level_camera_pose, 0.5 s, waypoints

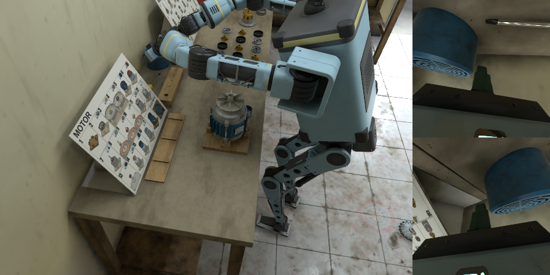R -189 864 1401, -60 71 38, -54 0 -84, 0. L -275 864 1273, -60 71 38, -54 0 -84, 0. Base. Camera 927, 0 74 67, 100 -1 0
R453716600440571538446500416000 L431716568440571538446500416000 B500500500

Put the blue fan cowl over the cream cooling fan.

R453716600440571538446500416033 L431716568440571538446500416033
